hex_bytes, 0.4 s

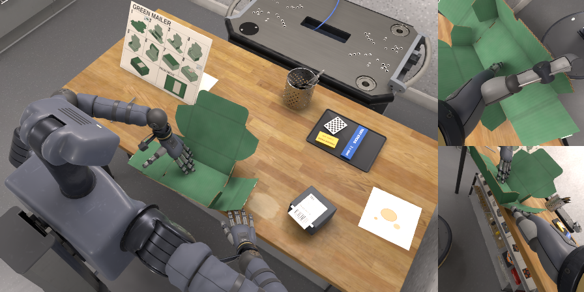R 61 1278 460, -1 99 14, -12 -14 98, 26, tips 55 104 74, 27 141 100, 5 149 106, -18 145 97, -40 123 85. L -201 1282 796, -35 91 21, -80 -41 43, 96, tips 123 -4 33, 27 -144 97, 3 -160 94, -18 -145 98, -39 -123 85. Base. Camera 2063, 0 83 55, 100 0 0

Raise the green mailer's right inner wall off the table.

7BA89675D80E828693AFD8008008008008008007F78237C98008008008008008008008008008008008000008008008008008008008368007F2800800800800800800800800800
